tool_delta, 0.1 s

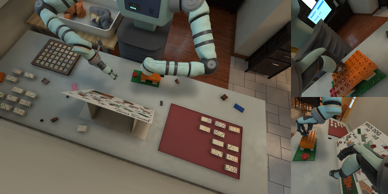R -143 699 436, 23 95 21, 66 1 -75, 46, tips 12 10 104, 18 68 105, 4 69 105. L 88 776 510, 0 100 -1, -20 -1 -98, 0, tips 12 -35 105, 17 -43 106, 4 -41 106. Base. Camera 1597, 6 92 39, 100 -6 0

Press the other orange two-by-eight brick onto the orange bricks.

R500500500500500500501t500500500i500500500m500500500 L500499497500500500501t501497499i500499500m500501499
